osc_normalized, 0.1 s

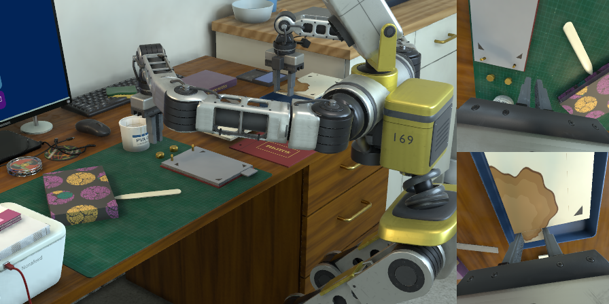R 464 -392 62, 0 0 -100, -99 13 0, 39. L 540 161 97, 0 0 -100, 15 99 0, 10. Base. Camera -524 1561 843, 47 -78 -41, -86 -52 -1

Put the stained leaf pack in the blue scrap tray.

[-0.004, 0.004, -0.072, -0.010, 0.002, -0.013, 0.47, 0.000, 0.000, 0.000, 0.000, 0.000, 0.000, 0.82, 0.000, 0.000, 0.000]
